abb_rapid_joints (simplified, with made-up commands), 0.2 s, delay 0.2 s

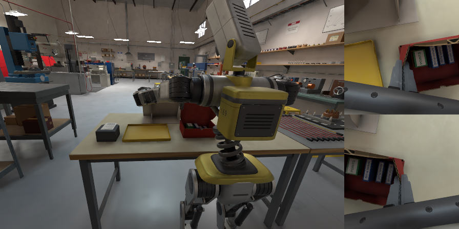R joints 95 42 -99 108 73 -69 45, 500 -128 193, 38 11 -92, 41 -91 6, 2. L joints 67 39 -64 109 59 -90 40, 496 135 193, 39 -9 -92, -36 -93 -6, 2. Torso joints 443. Base. Camera -512 311 485, 94 -10 -32, -9 -99 5
T_ROB_R: MoveAbsJ [95.3,41.5,-98.9,107.8,73.4,-69.1,45.5], v10, fine, tool0;
T_ROB_R: g_MoveTo 1.8;
T_ROB_L: MoveAbsJ [67.4,39.1,-64.2,109.1,58.8,-90.4,39.7], v10, fine, tool0;
T_ROB_L: g_MoveTo 1.8;
Set_torso [442.6];
Set_base [0.0,0.0,0.0];

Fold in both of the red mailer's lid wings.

T_ROB_R: MoveAbsJ [91.7,38.1,-100.3,118.7,53.3,-77.4,87.3], v300, fine, tool0;
T_ROB_R: g_MoveTo 1.0;
T_ROB_L: MoveAbsJ [61.8,35.7,-67.4,119.9,39.4,-96.9,73.1], v300, fine, tool0;
T_ROB_L: g_MoveTo 0.0;
Set_base [-0.2,0.0,0.0];
